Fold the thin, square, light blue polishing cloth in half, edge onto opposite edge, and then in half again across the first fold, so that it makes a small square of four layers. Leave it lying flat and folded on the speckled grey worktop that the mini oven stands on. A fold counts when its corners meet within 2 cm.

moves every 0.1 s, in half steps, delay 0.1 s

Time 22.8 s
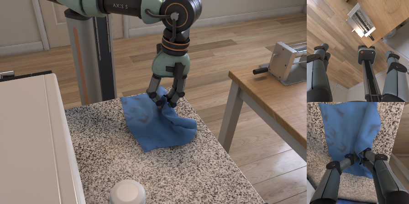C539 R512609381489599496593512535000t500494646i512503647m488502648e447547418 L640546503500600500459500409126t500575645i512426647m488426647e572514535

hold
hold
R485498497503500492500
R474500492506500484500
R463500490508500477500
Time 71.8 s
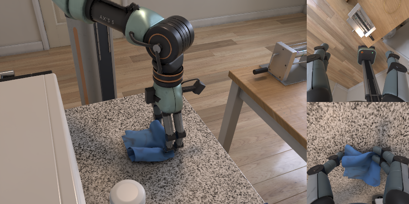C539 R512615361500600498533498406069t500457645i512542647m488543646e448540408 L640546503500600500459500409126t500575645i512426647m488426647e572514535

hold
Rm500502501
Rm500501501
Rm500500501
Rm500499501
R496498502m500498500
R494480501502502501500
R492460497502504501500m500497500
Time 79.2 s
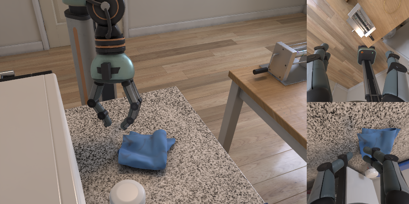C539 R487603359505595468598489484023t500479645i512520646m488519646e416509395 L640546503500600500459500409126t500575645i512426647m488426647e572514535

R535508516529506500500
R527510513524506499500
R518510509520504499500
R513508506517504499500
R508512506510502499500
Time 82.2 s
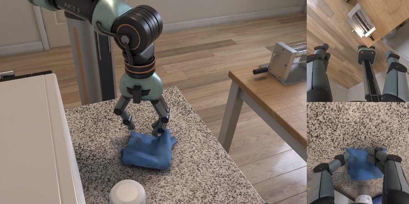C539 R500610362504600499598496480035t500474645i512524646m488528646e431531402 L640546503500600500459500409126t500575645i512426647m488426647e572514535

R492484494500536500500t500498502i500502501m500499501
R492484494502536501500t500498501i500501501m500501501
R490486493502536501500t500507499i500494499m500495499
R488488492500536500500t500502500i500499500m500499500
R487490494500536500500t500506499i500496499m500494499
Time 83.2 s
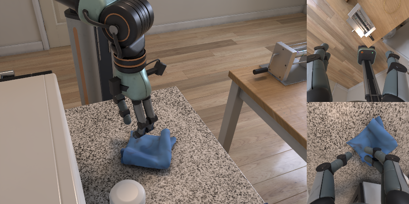C539 R494605357502600499562498422029t500477645i512522647m488523647e428523397 L640546503500600500459500409126t500575645i512426647m488426647e572514535

R487496494500536500500
R488498492500536500500
R488498492500536500500
R490498493500536500500
R492500494500536500500
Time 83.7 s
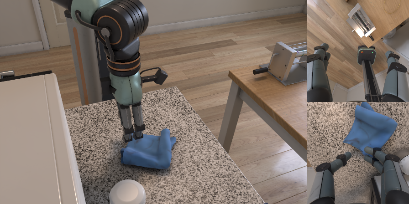C539 R491604354501600499531499405029t500476645i512523647m488523647e427521396 L640546503500600500459500409126t500575645i512426647m488426647e572514535

R493500496500536500500
R492500497502536501500
R494500498503534499500
R496500499500532500500
R496500499500528500500
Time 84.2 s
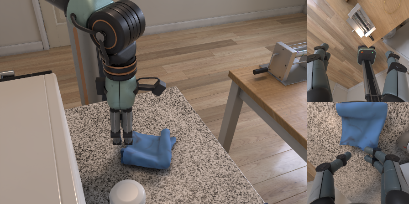C539 R490605352500600500495500400029t500476645i512523647m488523647e428521396 L640546503500600500459500409126t500575645i512426647m488426647e572514535

R496500502500522500500
R498500503500516500500
R498498503500512500500
hold
hold
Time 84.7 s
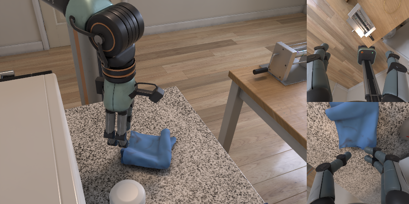C539 R489606352500600500479500402029t500476645i512523647m488523647e428521396 L640546503500600500459500409126t500575645i512426647m488426647e572514535

hold
R506498513497490501500t500502500i500499500m500498500
R512500525497478501500t500509497i500493498m500493498
R513502531498470499500t500502499i500498499m500498499
R514504529498466499500t500509497i500492498m500492498
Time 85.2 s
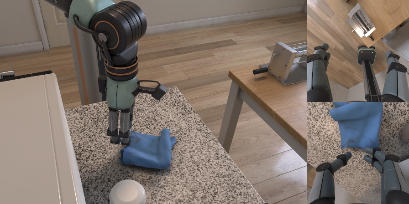C539 R491606354500600499486499401025t500479645i512521646m488521646e428522397 L640546503500600500459500409126t500575645i512426647m488426647e572514535

R511508524497468501500t500498502i500500501m500500501
R509510518496468499500t500503500i500498500m500497500
R507514514496466499500t500496502i500503501m500502501
R502516511497468501500t500498501i500502501m500502501
R502520508498476499500
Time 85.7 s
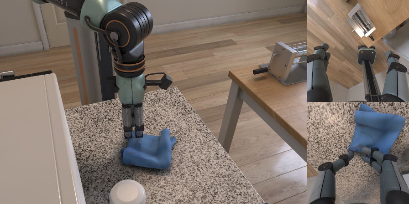C539 R494609359501600496517496402017t500482644i512517646m488517646e428526400 L640546503500600500459500409126t500575645i512426647m488426647e572514535

R501524506498486499500
R501522506
R499516504500498500500
R498508503
Rt500503500i500496500m500496500
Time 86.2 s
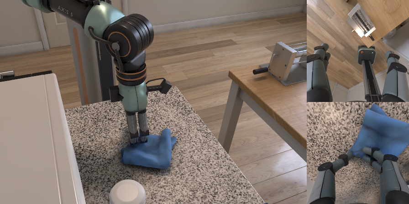C539 R495614360502600496530495405021t500481645i512519646m488518647e430531403 L640546503500600500459500409126t500575645i512426647m488426647e572514535

Rt500504500m500495500
Ri500495500
Rt500504500i500496500m500496500
Rt500503501i500496501m500496501
Rt500503501i500496501m500496501
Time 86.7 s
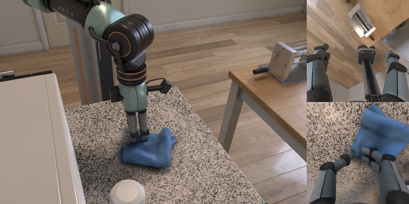C539 R495615360502600495530495405012t500485645i512515646m488514646e430531404 L640546503500600500459500409126t500575645i512426647m488426647e572514535

Rt500504500i500496500m500496500
Rt500505500i500495500m500495500
Rt500505500i500495500m500495500
Rt500504500m500495500
Rt500505500i500495500m500495500
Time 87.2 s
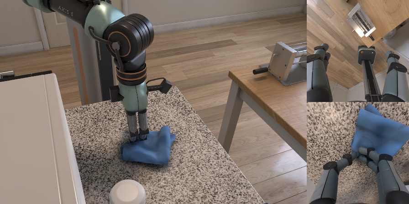C539 R495614360502600495530495405002t500490646i512509646m488509647e430531403 L640546504500600500459500409126t500575645i512426647m488426647e572514535

R495508504t500501500i500495500m500499500
Ri500495500
Ri500494500
Ri500497500
Rt500511495i500492496m500492497
Rt500521488i500485491m500484492
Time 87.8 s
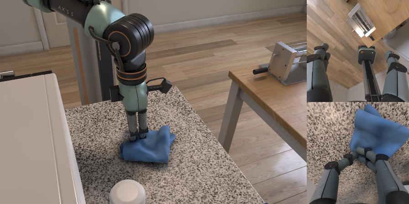C539 R495614360502600495530495405000t500491646i512505647m488507647e430531403 L640546504500600500459500409126t500575645i512426647m488426647e572514535

Rt500528482i500479487m500478488
Rt500525484i500479488m500483491
Rt500519488i500485492
Ri500489494m500486492
hold
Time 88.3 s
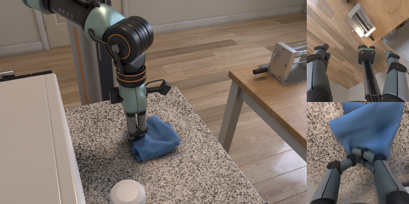C539 R495615360502600496530496405000t500501641i512495642m488500643e430531404 L640546503500600500459500409126t500575645i512426647m488426647e572514535

hold
Rm500485492
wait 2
R499490502
R497482501
R499476497t500518488
R499474497
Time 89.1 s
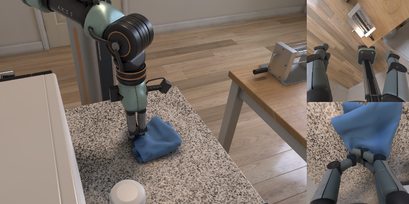C539 R495613360502600496530496405000t500501641i512495642m488500643e429529402 L640546503500600500459500409126t500575645i512426647m488426647e572514535

R501476496
R501482496
hold
R499494502
hold
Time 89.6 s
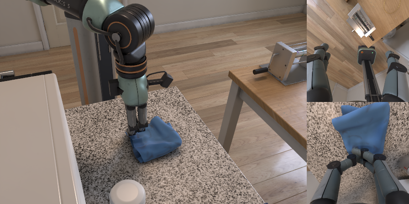C539 R495609359501600496529496405000t500501641i512495642m488500644e428527400 L640546503500600500459500409126t500575645i512426647m488426647e572514535

hold
R496494502496494502500
R493492500492486504500t500510494i500497498m500492496
R488490499488478504500t500495501i500510503m500505501
R486490500485474504500t500484504i500519505m500514503
R482488498484472506500t500483504i500519505m500514503
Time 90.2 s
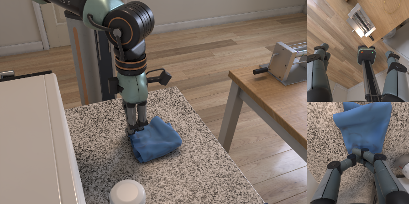C539 R493608358500599489541491409000t500500642i512497642m488503644e426525400 L640546503500600500459500409126t500575645i512426647m488426647e572514535

R481488497483470508500t500483504i500519505m500512503
R479490496483470508500
R477492494483468508500
R477494494484468506500i500504501
R477494494484470506500t500499500
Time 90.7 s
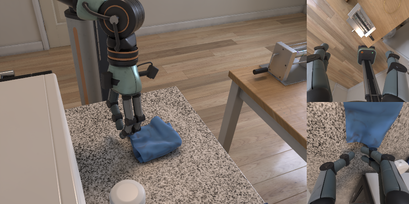C539 R489606356498597475563482425015t500483645i512515647m488515647e421521399 L640546503500600500459500409126t500575645i512426647m488426647e572514535

R476494493483470508500
R476496493483470508500t500501500
R476498493484470506500m500499500
R476498493484470506500i500499500
R476498493481470507500
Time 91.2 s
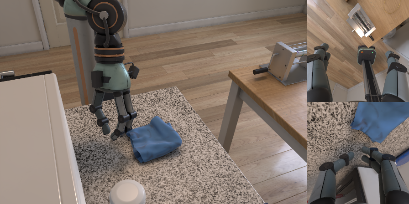C539 R483605353501592460583477449015t500483645i512516647m488516647e415513398 L640546503500600500459500409126t500575645i512426647m488426647e572514535

R476498493481470507500
R476500493484470506500
R476502493484468506500
R477502494483470508500
R477502494483470508500
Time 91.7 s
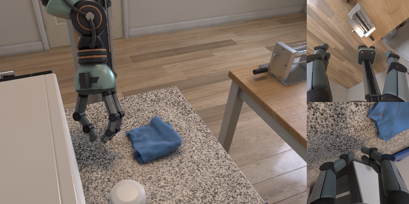C539 R477606351510585448595477480014t500483645i512515647m488515647e411506397 L640546503500600500459500409126t500575645i512426647m488426647e572514535

R476502496484470506500
R479504496484470506500
R481504497484472506500
R484504499484474506500
R488502499487478506500
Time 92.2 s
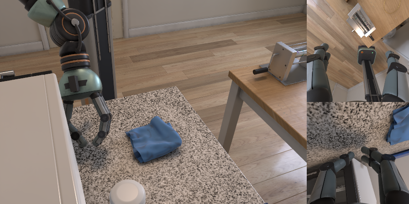C539 R472608348520577439598482510014t500483645i512515647m488515647e408503398 L640546503500600500459500409126t500575645i512426647m488426647e572514535

R490502501491482503500
R493502500493486503500
R494500501493490503500
R496498502
hold
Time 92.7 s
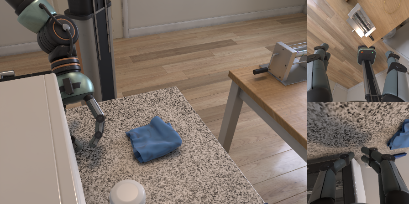C539 R469609348527572436595488528014t500483645i512515647m488515647e405505401 L640546503500600500459500409126t500575645i512426647m488426647e572514535

hold
R505494518t500496501i500504500m500505500
R511492534i500505500
R519492551497498501500t500496500
R527492564494498501500
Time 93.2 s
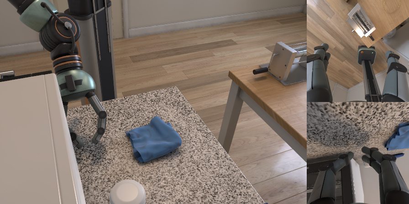C539 R471608351527572436595488528019t500481646i512518647m488518647e405505402 L640546503500600500459500409126t500575645i512426647m488426647e572514535

R533494570487498501500
R537498570482496502500
R540502565479494503500
R540506558479494503500
R535508545482496502500
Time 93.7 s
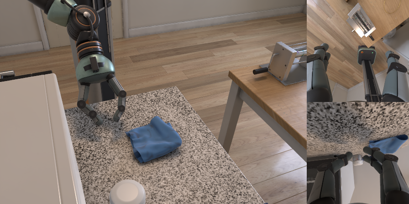C539 R480608368528564429595494532024t500479645i512520647m488520647e400524425 L640546503500600500459500409126t500575645i512426647m488426647e572514535

R530508534484496502500
R525508524488498499500
R518508517493498500500
R508504510
hold
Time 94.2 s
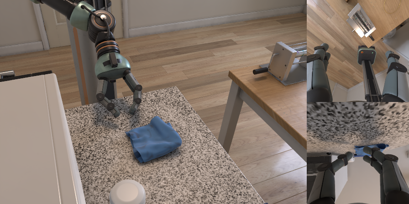C539 R488610377529555422594500535024t500479645i512520647m488520647e406538446 L640546503500600500459500409126t500575645i512426647m488426647e572514535

hold
R499498502
R499496502t500498500i500502500m500502500
R500490500506500502500
R501480498514502504500
R507474497524504507500
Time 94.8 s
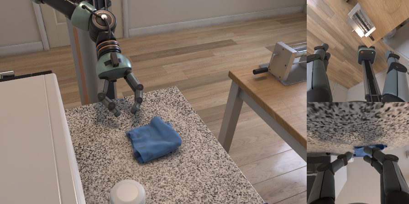C539 R489610377529556423594500535026t500478645i512521647m488521647e406538445 L640546503500600500459500409126t500575645i512426647m488426647e572514535

R512472496531504508500
R518472495533502508500
R523476494535502509500
R526480493534504511500
R527484492534504511500
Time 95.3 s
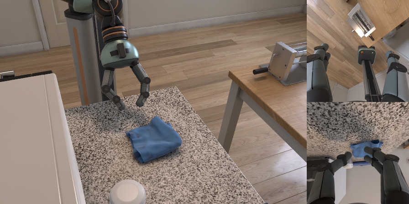C539 R493603376523577440595497532027t500477645i512522647m488522647e406530423 L640546503500600500459500409126t500575645i512426647m488426647e572514535

R529488493535502509500
R529490493535502509500
R527496492535504509500
R526500493535504509500
R526502493535504509500
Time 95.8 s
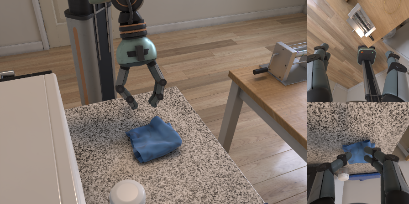C539 R500602373513594467596496528027t500477645i512522647m488522647e417526407 L640546503500600500459500409126t500575645i512426647m488426647e572514535

R523506494535504509500
R521510494535502509500
R518514495532502509500
R515522496524502507500
R513530499517502504500
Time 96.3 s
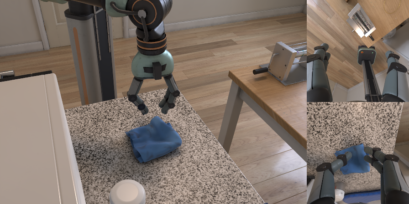C539 R507605372504600499597496524027t500477645i512522647m488522647e432533405 L640546503500600500459500409126t500575645i512426647m488426647e572514535

R509534501508502503500
R503536502
R501530503500500500500
R499520502
hold
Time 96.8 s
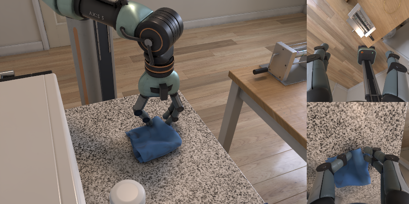C539 R509614371502600507597496523027t500477645i512522647m488521647e442540409 L640546503500600500459500409126t500575645i512426647m488426647e571514535

Rm500501500
Rt500504501i500494500m500495500
Rt500504500
Rt500505500i500494499
Rt500501500i500498499m500499500
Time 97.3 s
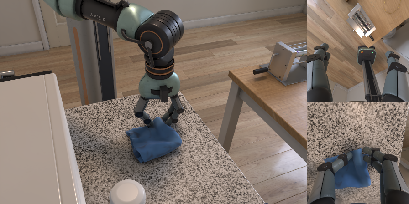C539 R509615371502600507597496523021t500480646i512518647m488518647e442540409 L640546503500600500459500409126t500575645i512426647m488426647e572514535

Rt500505499i500496499m500497499
Rt500508497i500493498m500494498
Rt500510496i500492497m500492497
Rt500508497i500493498m500493498
hold
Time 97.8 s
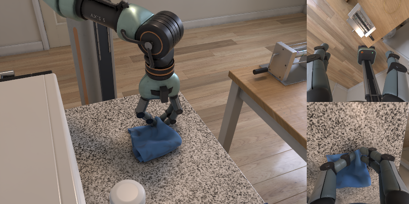C539 R509615371502600507597496523006t500488643i512511645m488512645e442540409 L640546503500600500459500409126t500575645i512426647m488426647e572514535

Rt500501500i500499500m500498500
R498498503t500499501i500500501m500500501
Rt500498502i500502501m500501501
Rt500497502m500502501
Ri500502501m500502502
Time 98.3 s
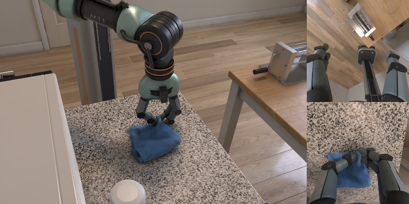C539 R509615371502600507597496523001t500490643i512509645m488509644e441540409 L640546503500600500459500409126t500575645i512426647m488426647e572514535

R497488501t500497502m500503502
R497470498497500501500i500502501
R493454488494500501500i500501501
R487450479493500503500
R482458469493500503500t500499500i500501500
